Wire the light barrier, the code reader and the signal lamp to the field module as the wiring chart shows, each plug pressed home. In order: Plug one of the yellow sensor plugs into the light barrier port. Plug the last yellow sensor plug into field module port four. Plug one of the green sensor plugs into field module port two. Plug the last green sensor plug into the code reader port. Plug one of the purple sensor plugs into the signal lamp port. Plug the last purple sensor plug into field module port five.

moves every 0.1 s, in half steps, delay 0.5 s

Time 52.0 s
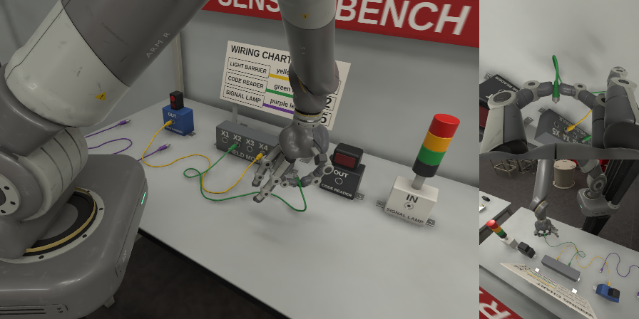C535 R541622398501600500400501499006t500479658i530602674m500509659r470595676e500490333

R518520515500528496500
R508514509501518497500
R504508507501508497500
hold
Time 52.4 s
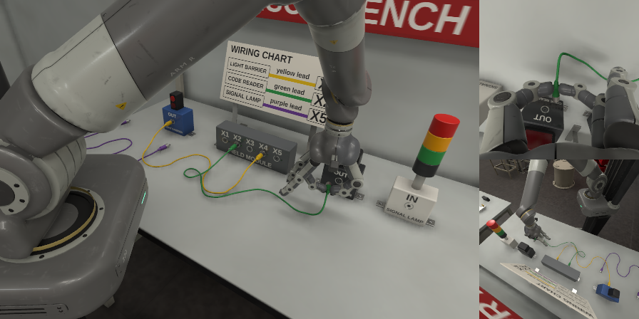C535 R558629401503600498409503542006t500479658i530602674m500509659r470595676e507500342

R500500500500500500500
hold
hold
hold
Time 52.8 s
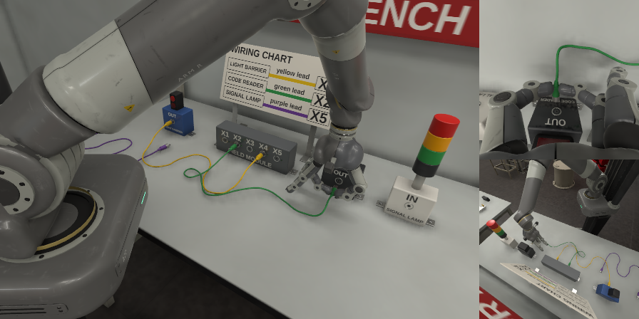C535 R561633403504600497417504555006t500479658i530602674m500509659r470595676e508502345

R501500511
R504498523499500498500
R507498524
R508500518
R509500511
R509498511
